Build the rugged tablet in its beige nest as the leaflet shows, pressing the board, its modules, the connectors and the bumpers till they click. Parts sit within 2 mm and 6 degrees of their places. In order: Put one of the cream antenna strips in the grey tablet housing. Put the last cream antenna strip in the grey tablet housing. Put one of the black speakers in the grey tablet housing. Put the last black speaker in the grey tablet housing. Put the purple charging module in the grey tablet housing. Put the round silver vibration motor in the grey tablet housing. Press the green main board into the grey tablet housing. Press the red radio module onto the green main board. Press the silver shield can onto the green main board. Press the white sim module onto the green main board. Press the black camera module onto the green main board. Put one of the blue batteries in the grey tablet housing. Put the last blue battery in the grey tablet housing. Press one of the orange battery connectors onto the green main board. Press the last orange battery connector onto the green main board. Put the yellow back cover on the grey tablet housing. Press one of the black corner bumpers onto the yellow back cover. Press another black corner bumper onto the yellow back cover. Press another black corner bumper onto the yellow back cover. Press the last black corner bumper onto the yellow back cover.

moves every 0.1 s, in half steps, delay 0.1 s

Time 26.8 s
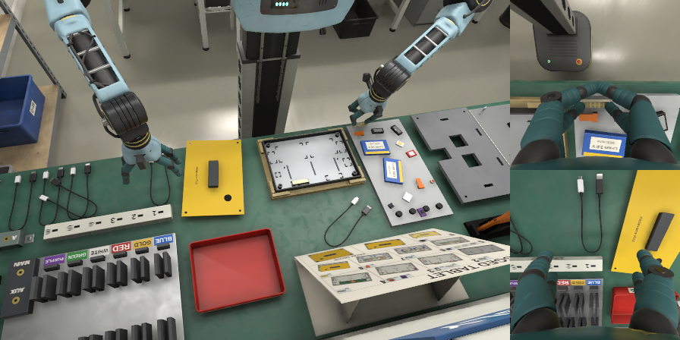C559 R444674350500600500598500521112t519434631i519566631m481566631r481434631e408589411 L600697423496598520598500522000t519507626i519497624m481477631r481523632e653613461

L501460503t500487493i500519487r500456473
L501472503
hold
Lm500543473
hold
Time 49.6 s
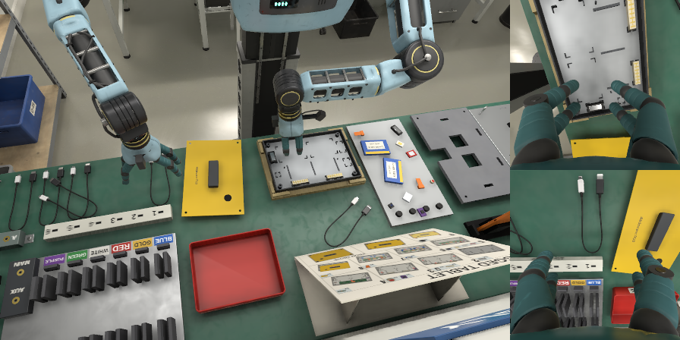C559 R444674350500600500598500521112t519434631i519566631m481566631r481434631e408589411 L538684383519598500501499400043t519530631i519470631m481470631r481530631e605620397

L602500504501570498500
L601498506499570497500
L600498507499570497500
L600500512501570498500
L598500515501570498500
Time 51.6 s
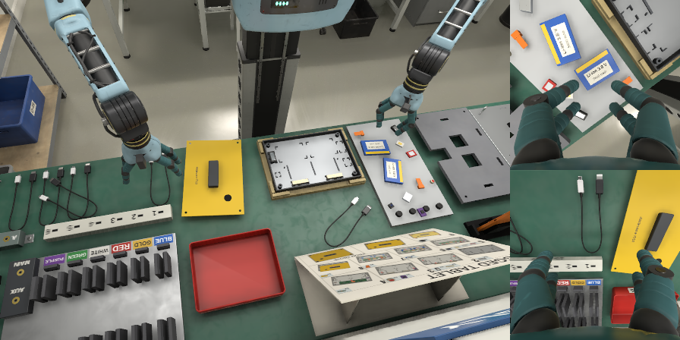C559 R444674350500600500598500521112t519434631i519566631m481566631r481434631e408589411 L618684405489598482414500551043t519530631i519470631m481470631r481530631e656591473

L568528549500558500500
L547542534500540500500
L526548520501522498500
L509536508501510498500
hold
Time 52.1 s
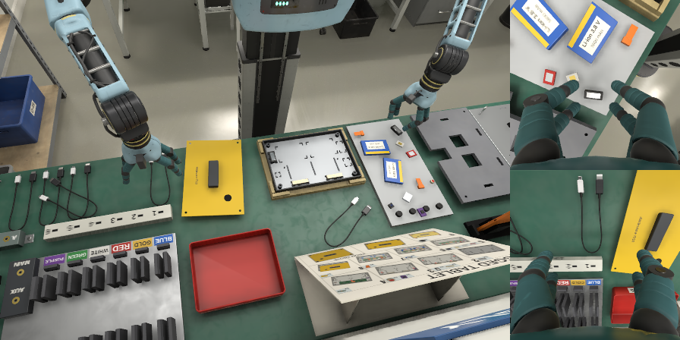C559 R444674350500600500598500521112t519434631i519566631m481566631r481434631e408589411 L630690414483598487439500579043t519530631i519470631m481470631r481530631e654588479

hold
hold
hold
hold
hold
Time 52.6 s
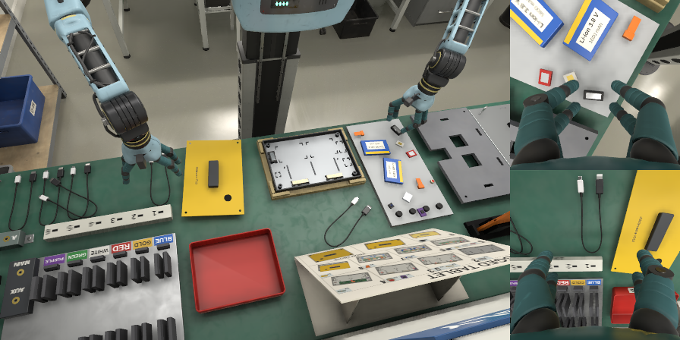C559 R444674350500600500598500521112t519434631i519566631m481566631r481434631e408589411 L630692415483598488440500580043t519530631i519470631m481470631r481530631e654589478

L497500501
L497500501
hold
hold
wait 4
L498514499498510499500
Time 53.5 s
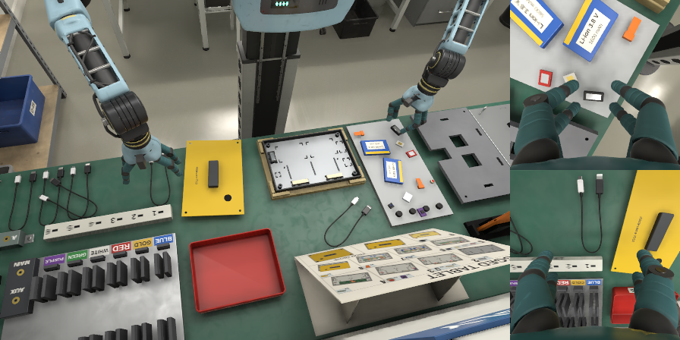C559 R444674350500600500598500521112t519434631i519566631m481566631r481434631e408589411 L630692414483598488440500580043t519530631i519470631m481470631r481530631e655589477

L497528498498518499500
L498536499
L500532500
L499524502500504500500
L499514502t500495500i500506500m500505500r500495500
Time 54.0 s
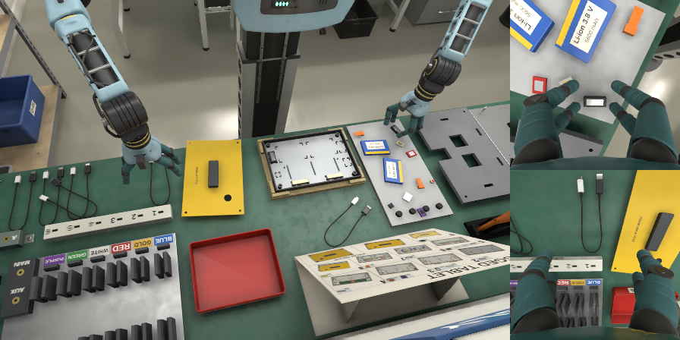C559 R444674350500600500598500521112t519434631i519566631m481566631r481434631e408589411 L630698414483598489446500584043t519530631i519470631m481470631r481530631e656590472

L499508502t500489500i500512500m500511500r500489500
Lt500489500i500512500m500511500r500489500
Lt500489500i500512500m500511500r500489500
Lt500498500i500501500m500503500r500497500
Lt500492497i500513495m500513496r500487496
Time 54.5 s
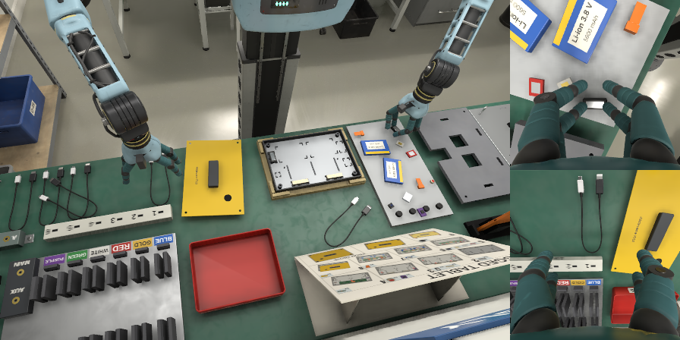C559 R444674350500600500598500521112t519434631i519566631m481566631r481434631e408589411 L630699414482598489447500585017t519517631i519483631m481481631r481519631e656591470

L499502502t500483492i500527486m500529486r500471486
Lt500473485i500540472m500542472r500458472
Lt500478486i500532475m500544468r500456468
Lt500481488i500527478
Li500527479
L499494502
L499486502
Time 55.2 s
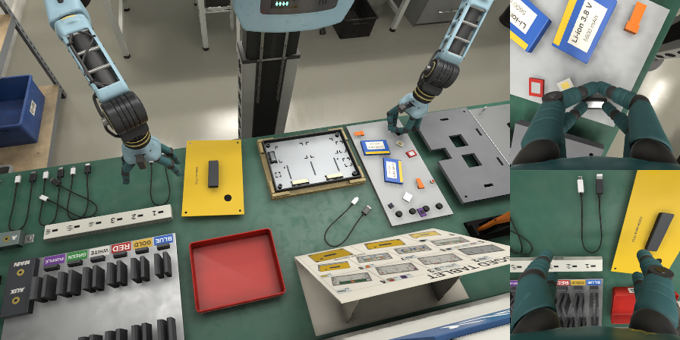C559 R444674350500600500598500521112t519434631i519566631m481566631r481434631e408589411 L630699414483598489447500585000t519507626i519498625m481481631r481519631e656591470

L501470503
L501458503
L499456502
L499460502
L499474502
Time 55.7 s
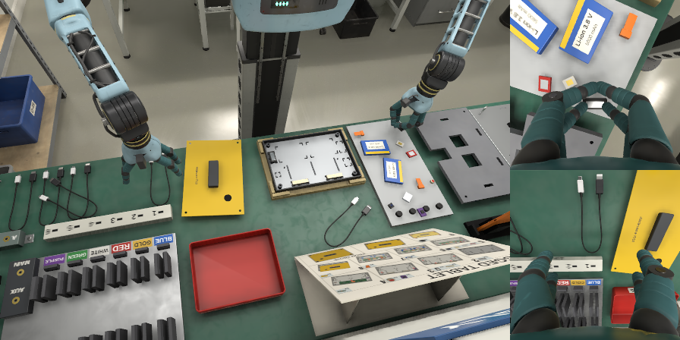C559 R444674350500600500598500521112t519434631i519566631m481566631r481434631e408589411 L630693414483598489447500585000t519507626i519498625m481481631r481519631e655589475

hold
hold
hold
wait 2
L499484502
L494470499
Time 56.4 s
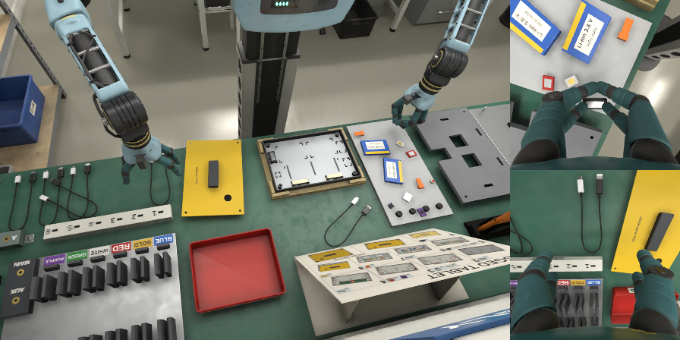C559 R444674350500600500598500521112t519434631i519566631m481566631r481434631e408589411 L630690414482598489447500585000t519507626i519498625m481481631r481519631e654588477

L475462492500504500500
L449466484500510500500
L419476471500516500500
L395488462500520500500
L382496456500522500500
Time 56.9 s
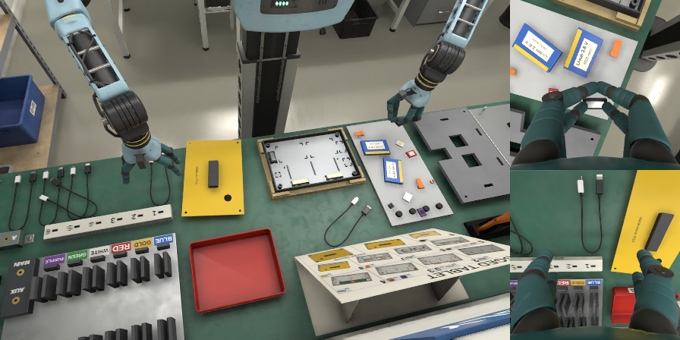C559 R444674351500600500598500521112t519434631i519566631m481566631r481434631e408589411 L621684410482598490452500588000t519507626i519498625m481481631r481519631e655588476

L376498455499524502500
L374498454499524502500
L373498456499524502500
L374500459499524502500e478536355
L380506460499522502500
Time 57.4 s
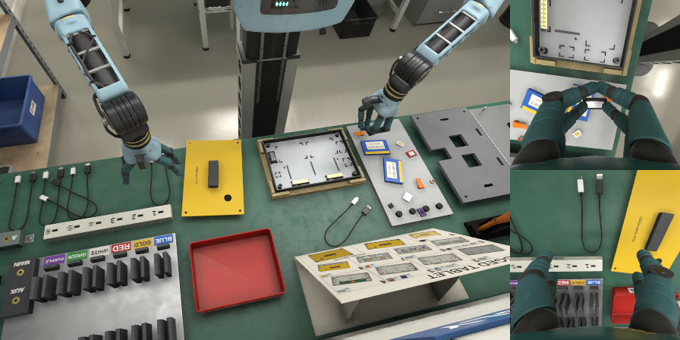C559 R444674350500600500598500521112t519434631i519566631m481566631r481434631e408589411 L594684400481598493468500595000t519507626i519498625m481481631r481519631e657595452

L405526468500518500500
L434546478499512502500
L465554489
L488550497
L499532502
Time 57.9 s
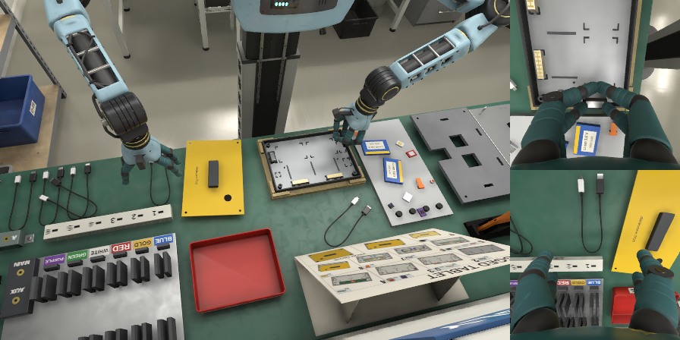C559 R444674350500600500598500521112t519434631i519566631m481566631r481434631e408589411 L578691394480598496478500598000t519507626i519498625m481481631r481519631e651603429

hold
hold
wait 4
L502500504
hold
hold
